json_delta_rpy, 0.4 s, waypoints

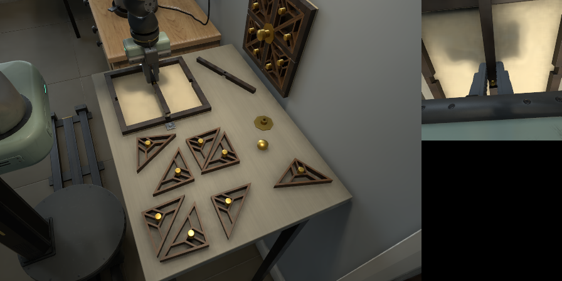R 426 43 864, 0 0 -100, 100 0 0, 13. Camera 309 -608 1403, 27 56 -79, 92 -39 4

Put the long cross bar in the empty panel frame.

{"arm": {"position": {"x": -0.8, "y": -0.2, "z": -4.2}, "rotation": {"roll": 0.0, "pitch": -0.1, "yaw": 0.0}, "grip": 0.00}}
